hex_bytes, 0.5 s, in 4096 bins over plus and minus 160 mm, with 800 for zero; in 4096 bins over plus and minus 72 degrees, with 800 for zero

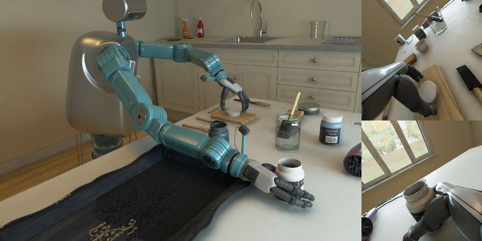R 263 430 664, 92 38 6, 6 1 -100, 96, tips 15 -12 123, 21 106 124, 5 107 125. L 201 415 1271, 0 100 0, -90 0 44, 77, tips 15 -1 125, 21 -93 125, 4 -93 126. Camera 1220, -2 34 94, 100 7 0

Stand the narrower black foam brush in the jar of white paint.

8008008008008008000008008008008008008008008008008018013B68008008002AF800800800800800800800800800
